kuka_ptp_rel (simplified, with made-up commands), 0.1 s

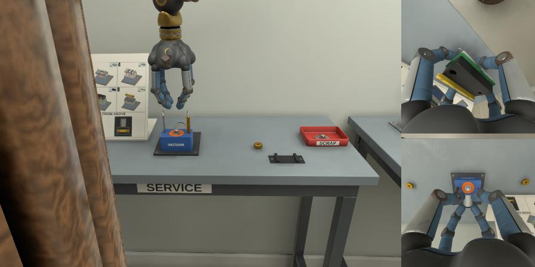R joints 47 99 -109 110 92 -69 24, 641 -214 162, 0 0 -100, 80 61 0, 27, tips 0 -24 179, 23 0 178, 0 23 179, -23 0 179. L joints 40 87 -114 109 78 -68 64, 609 145 48, 0 0 -100, -99 14 0, 36, tips 0 32 176, 51 1 178, -1 -24 173, -52 1 177. Torso joints 414. Base. Camera -231 -221 465, 90 -7 -43, -9 -100 -2

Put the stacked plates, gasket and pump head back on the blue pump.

R: GRIP(26.7)
L: PTP_REL {A1 -0.02, A2 -0.28, A3 -0.20, A4 -0.23, A5 -0.27, A6 0.12, A7 -0.08}
L: GRIP(21.6)
